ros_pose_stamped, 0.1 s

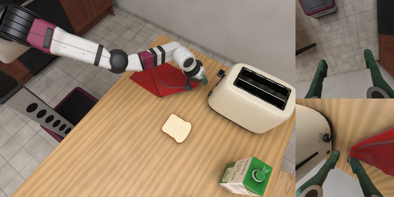R 446 -705 55, 36 -39 -84, 11 92 -38, 30. L 562 211 95, 0 0 -100, 0 100 0, 100. Camera -46 -757 730, 36 27 -89, 58 -82 -1
right_pose: {position: {x: 0.4464, y: -0.7048, z: 0.0550}, orientation: {x: 0.017, y: 0.960, z: -0.202, w: 0.192}}
right_gripper: {position: 0.0296}
left_pose: {position: {x: 0.5621, y: 0.2114, z: 0.0952}, orientation: {x: 0.000, y: -1.000, z: -0.001, w: 0.000}}
left_gripper: {position: 0.1000}

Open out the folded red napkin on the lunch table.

right_pose: {position: {x: 0.4431, y: -0.6890, z: 0.0836}, orientation: {x: -0.002, y: 0.978, z: -0.151, w: 0.141}}
right_gripper: {position: 0.0446}
left_pose: {position: {x: 0.5620, y: 0.2119, z: 0.0953}, orientation: {x: 0.000, y: -1.000, z: 0.000, w: 0.000}}
